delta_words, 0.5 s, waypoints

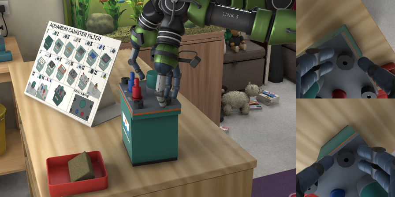R -3 463 1231, 11 99 -9, 93 -13 -34, 34, tips 0 -26 145, 12 25 147, -12 25 146. L 41 464 1061, 1 99 13, -39 13 -91, 34, tips 0 26 145, 12 -25 146, -12 -25 147. Base. Camera 672, -1 40 92, 100 2 0

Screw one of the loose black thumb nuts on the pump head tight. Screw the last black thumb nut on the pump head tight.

R left 2 away 1 ccw 23 tipleft 1 open 1t500500500i500500500m500500500 L up 1 near 1 ccw 24 open 1t500500500i500499500m500500500 B500500500
